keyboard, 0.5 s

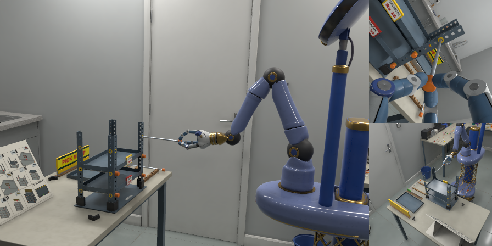R 1 461 1831, -93 18 31, 19 -49 85, 10, tips 0 -13 146, 9 6 145, -13 8 146. Base. Camera 738, 1 20 98, 100 -3 0

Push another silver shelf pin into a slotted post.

> a5 w2 z19 thumb 0 0 -1 middle 0 -2 -1
